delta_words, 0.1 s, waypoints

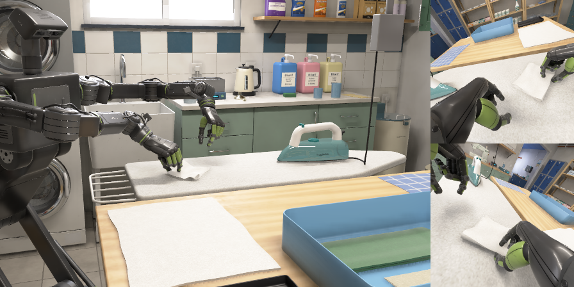R -140 444 1431, 24 95 18, 94 -17 -31, 9, tips 15 30 125, 15 64 126, 6 43 74, -10 41 66, -22 39 60. L -35 388 1592, -26 94 -22, -65 0 76, 18, tips 15 -24 125, 16 -70 125, 6 -44 74, -10 -40 66, -22 -39 60. Camera 462, 0 24 97, 100 -1 0

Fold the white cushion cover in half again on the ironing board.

R right 6 down 1 near 3 tipnear 2 tipright 3 close 9t500508499i501490499m500500500l500500500 L up 1 near 1 close 1t500500500i500500500m500500500r500500499l500500500
